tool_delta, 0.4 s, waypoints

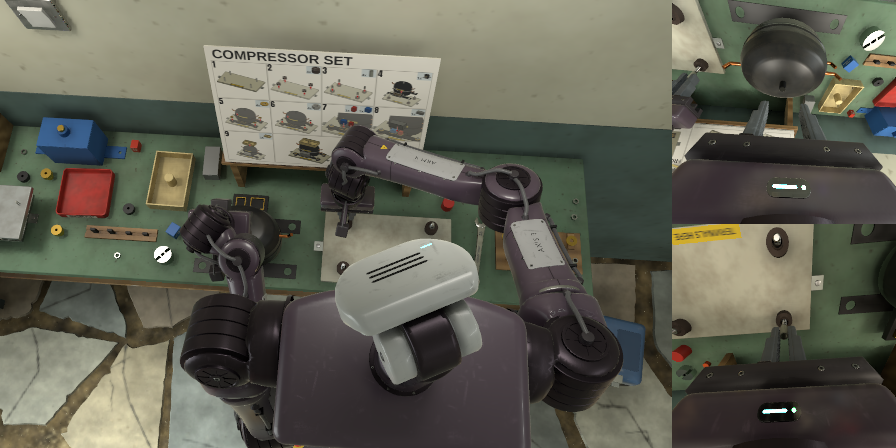R 25 1256 448, 0 100 0, -100 0 6, 11. L -211 1128 393, 3 91 41, -100 0 6, 44. Base. Camera 1339, 0 95 32, 100 0 0

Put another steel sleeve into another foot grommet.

R500498507500500500498 L500500500 B500500500
